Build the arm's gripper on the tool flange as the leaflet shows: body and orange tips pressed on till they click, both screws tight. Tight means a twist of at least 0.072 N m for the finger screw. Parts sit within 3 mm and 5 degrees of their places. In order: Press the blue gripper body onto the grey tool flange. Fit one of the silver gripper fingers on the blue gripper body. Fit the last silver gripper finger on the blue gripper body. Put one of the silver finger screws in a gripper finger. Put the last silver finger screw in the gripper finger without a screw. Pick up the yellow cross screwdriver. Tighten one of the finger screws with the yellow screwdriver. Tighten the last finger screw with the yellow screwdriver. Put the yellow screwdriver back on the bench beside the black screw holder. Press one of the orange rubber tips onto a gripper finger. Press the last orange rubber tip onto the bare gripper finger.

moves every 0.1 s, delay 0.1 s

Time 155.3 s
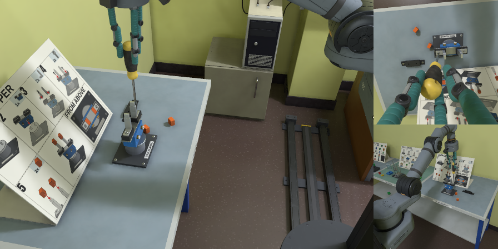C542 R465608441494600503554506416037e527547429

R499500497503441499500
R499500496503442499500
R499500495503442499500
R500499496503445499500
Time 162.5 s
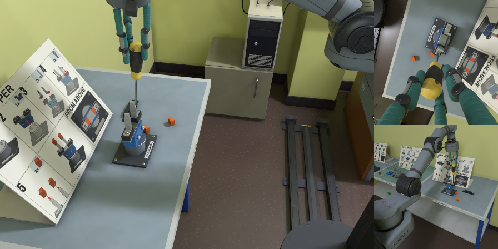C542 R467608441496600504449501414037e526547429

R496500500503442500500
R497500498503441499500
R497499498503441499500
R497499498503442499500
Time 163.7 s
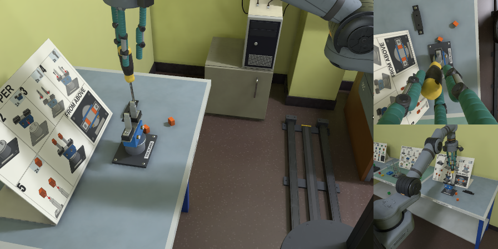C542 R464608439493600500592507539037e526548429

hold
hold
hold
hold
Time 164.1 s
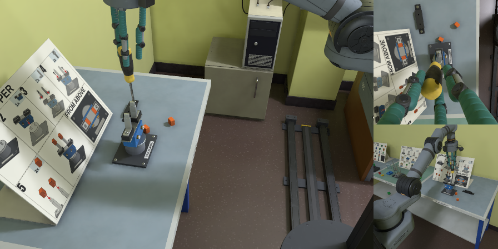C542 R464608439492600500591507541037e526548429

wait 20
R501501500
R502503500500504500500
R501504501499524500500
R500505503497546500500e501502503
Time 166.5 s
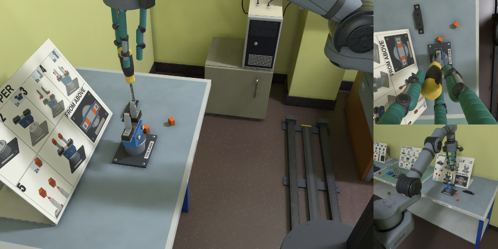C542 R464609438492600500592507539037e527547429

R500504503497557501500e500502504
R501504503497558500500e501502501
R501504503496558500500
R502504503496559500500
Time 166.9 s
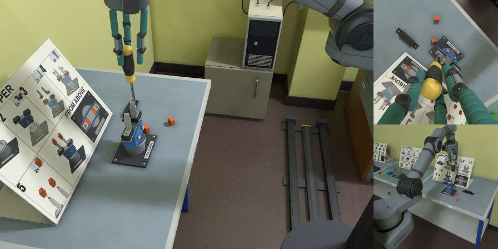C542 R464610440492600503592508463037e527547430

R502504501497559500500
R503504501497558500500
R503504500496558500500
R503504500496559501500
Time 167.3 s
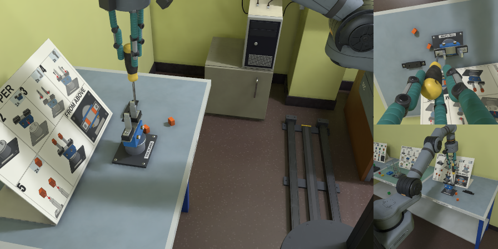C542 R465610441494600504529506405037e527546429

R503504499496559501500e500501502
R502504498496558500500e498505502
R501504498496558500500e499503500
R501504497496559501500
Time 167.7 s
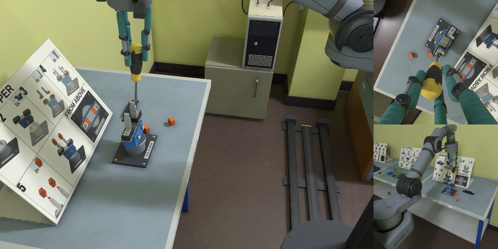C542 R467610441496600504444501417037e527546429

R501504496497559501500
R500504496497558500500
R499504497496558500500e499503502
R499504497496559501500e500501504
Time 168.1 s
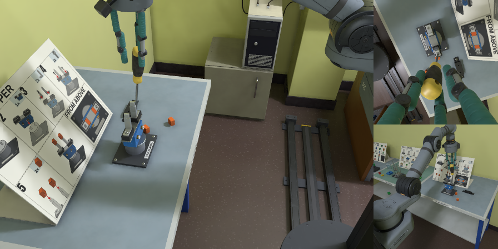C542 R468610439497600503402497480037e527546428

R498504498496559501500
R497503498496558501500
R496503498497558500500
R496501498497554500500
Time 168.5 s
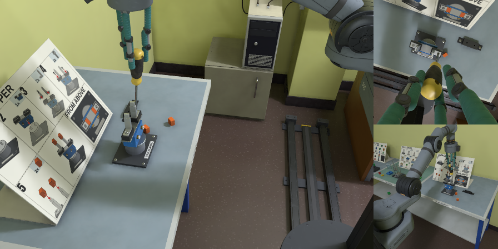C542 R468610438496600499430498572037e527545429

R498498499498534500500
R500496500500508500500
R502495500502478500500
R502497501502454500500
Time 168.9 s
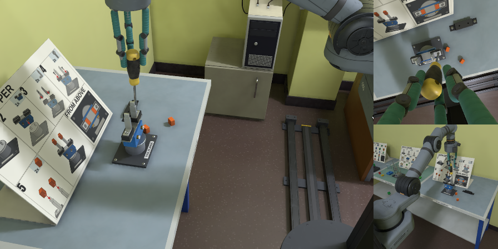C542 R467609437496600499473500596037e527546428

R502500503503443499500
R502501504503442499500
R501500503503442499500
R501500503503441499500
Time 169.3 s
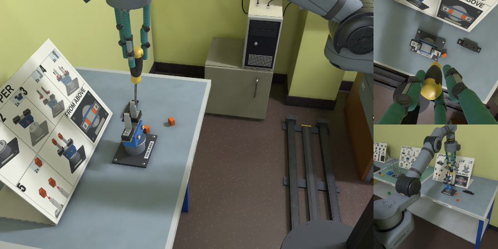C542 R467609438497600500413497549037e527546428

R500500503503441499500
R500500504503442499500
R499500504503442499500
R498500503503442499500
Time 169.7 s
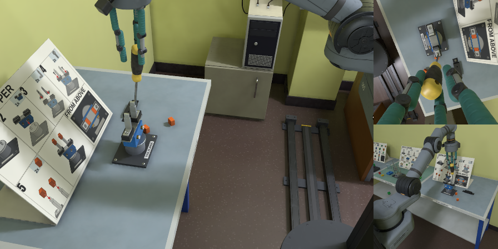C542 R467609440497600502407498464037e527547428

R498500501503441499500
R497500501503441499500
R497499501503442499500
R497499500503442499500
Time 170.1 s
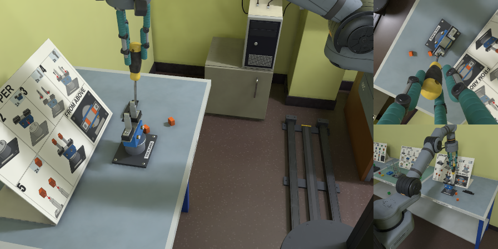C542 R466609441495600504470502405037e527547429

R496500499503441499500
R497500498503441499500
R498500497503442499500
R499499497503442499500
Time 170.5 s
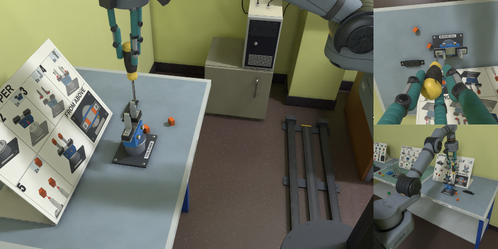C542 R465609441494600503555506417037e526547429

R499499497503442499500
R499500497503442500500
R499500497503441500500
R501499497503445499500
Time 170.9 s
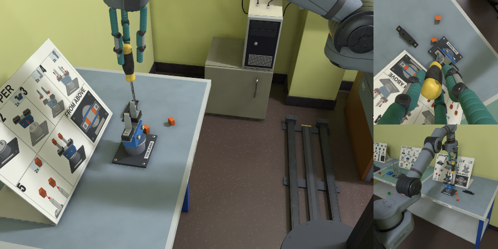C542 R464609439492600502599508490037e527546429

R501499498502466499500
hold
R500500500500499500500
hold
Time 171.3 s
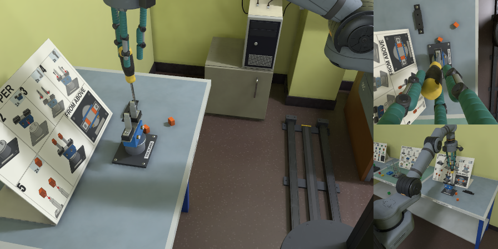C542 R464608438493600500591506541037e527547429

hold
hold
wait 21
R500501500
R500502501499504500500
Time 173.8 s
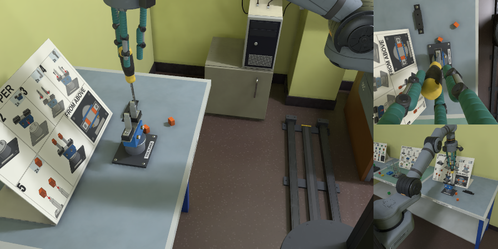C542 R464608438493600500591506541037e527547429

R499504502498524500500
R499506503498546501500e502500503
R501505502497556501500
R502503503496558500500
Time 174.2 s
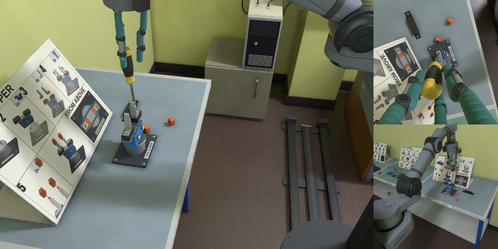C542 R464610439492600501598507517037e527547429

R502503503496559500500
R502503501497559500500
R503503501497558500500
R503503501496558500500
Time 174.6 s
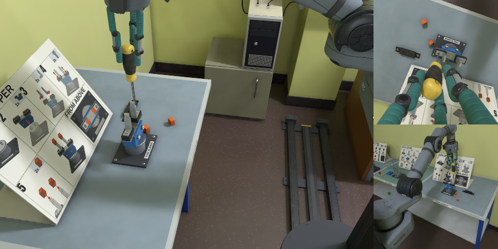C542 R465610440492600504567508426037e528546429

R503503500496559500500e500503501
R503503499496559501500
R503503499496558501500
R502503498496558501500
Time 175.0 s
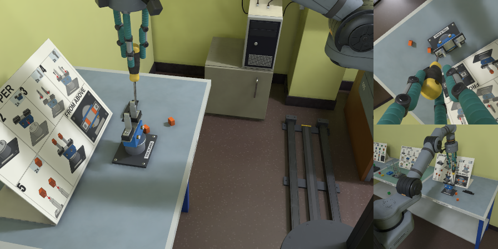C542 R466610441495600505485504401037e528546429

R501503497496558500500
R500503497496558501500
R500503497497559501500e500502502
R500503498497559501500
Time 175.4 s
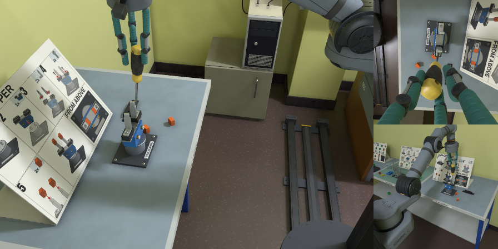C542 R468610440497600503414499449037e527546429

R499503498496558501500
R498503498497558501500
R498503497498559500500
R497503498497559500500
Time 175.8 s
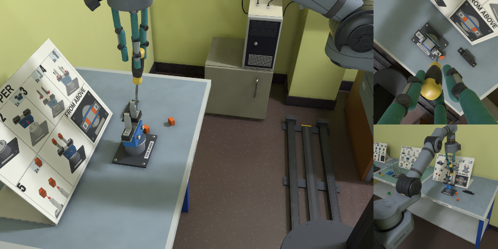C542 R468610439497600500406497534037e527546429

R497502499497558501500
R497501499498554501500
R498498499499534500500
R499496499500508499500
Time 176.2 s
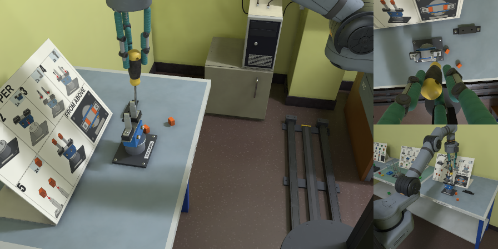C542 R467610438495600499465500594037e527545428

R502496500501477499500
R503498501502453500500
R503499503503444500500
R502500503503442499500
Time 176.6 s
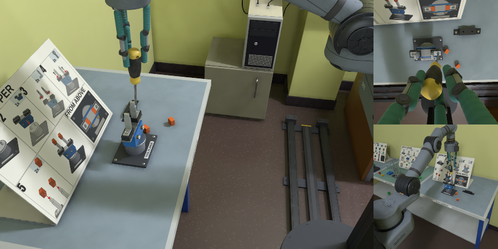C542 R467609438497600499442499582037e526546428

R501500504503441499500
R501500503503442499500
R500500504503442500500
R500500503503441499500
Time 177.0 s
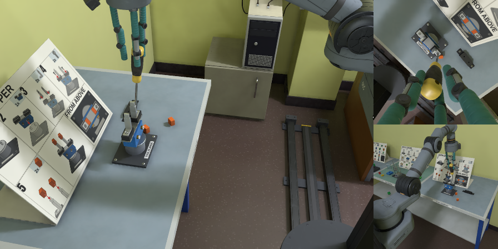C542 R467609439497600501402497518037e526547428

R499500503503441499500
R497500502503442499500
R497499502503442499500
R497499502503442499500
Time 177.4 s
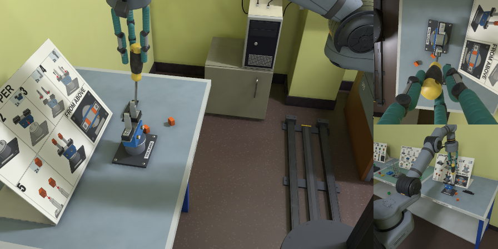C542 R467609441496600503432500427037e527546429

R497500501503441499500
R497500500503441499500
R497500499503442499500
R497500498503442499500
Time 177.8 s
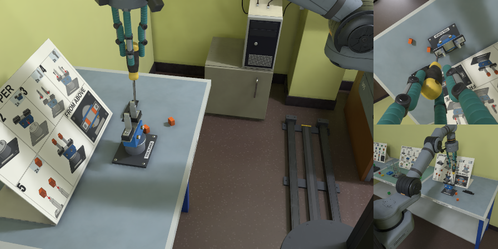C542 R465609441494600504514505401037e527547429

R498500498503442499500
R498500497503442499500
R499499497503441499500
R499499496503441499500
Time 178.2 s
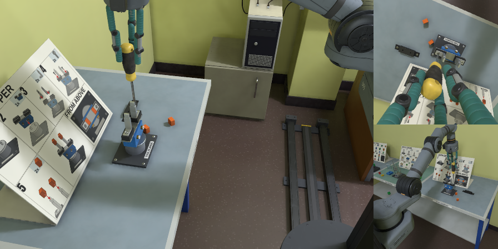C542 R464609440493600503579507439037e527547429

R500500496503442499500
R501500497503446499500
R500499498502466500500
R500499499500488500500
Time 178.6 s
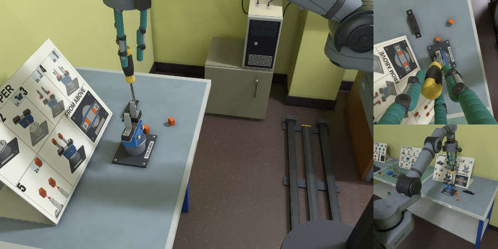C542 R464609438493600501595507531037e527547429

hold
hold
hold
hold
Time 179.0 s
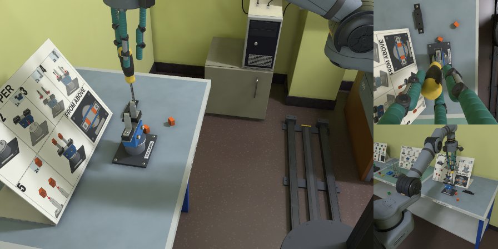C542 R464609438493600500591506541037e526547429

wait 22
R500501501
R500503501500504500500
R500505502499524500500e502501502
R500505502498546501500e503500504
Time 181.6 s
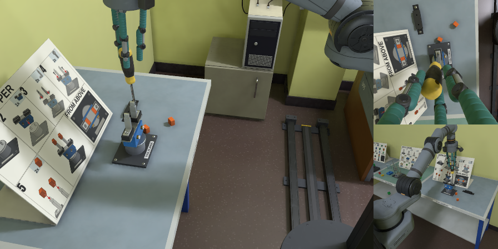C542 R464610439493600500594507535037e526547429

R501504503497555501500e503499503
R501504504496557500500e502499500
R501504503496557500500e499500500
R502504501497557500500e499500500
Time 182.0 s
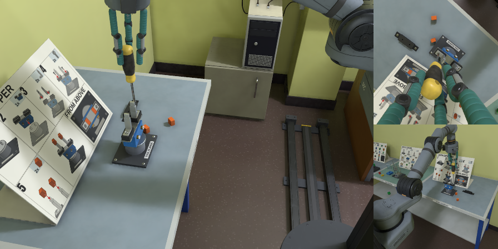C542 R464610440492600502593508464037e527547430

R503504501497557500500
R503504501496557500500
R502504501496557500500
R502504499496557500500
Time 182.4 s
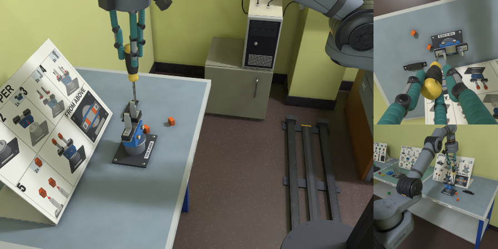C542 R466610441494600504522505403037e528546430

R503504499496557501500
R502504498496557501500
R501504498496557500500
R501504497497558500500e499503500
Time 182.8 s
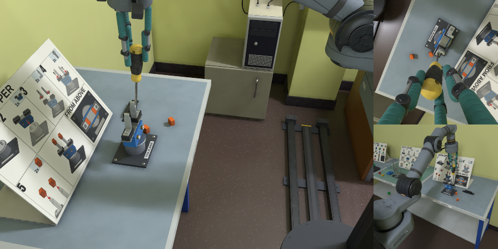C542 R467610441496600503440500420037e527546429

R501504497497558501500e501500502
R501504498497557501500e501500502
R499504499496557501500
R498504498497553500500
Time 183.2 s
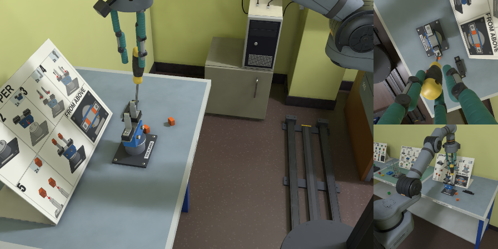C542 R468610439497600502400497494037e527546429

R498504499499533500500
R499504500500512500500
hold
hold
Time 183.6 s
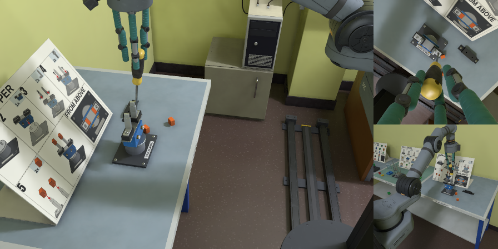C542 R468610439497600501406497534037e527546429

hold
R499504501500502500500
R498504500500515500500
R497504500499529500500
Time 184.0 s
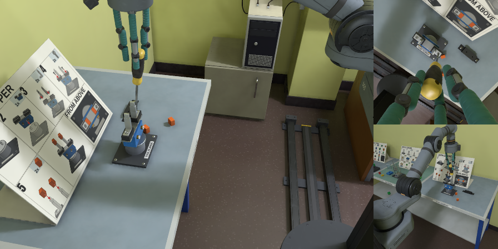C542 R468610439497600500408497538037e528545429

R497504500498535500500
R497504500499534500500
R498504501500522500500
hold
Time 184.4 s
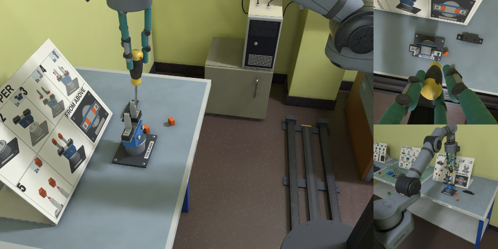C542 R467610438496600499436498577037e527546429

hold
hold
R499504502
R499504502500505500500
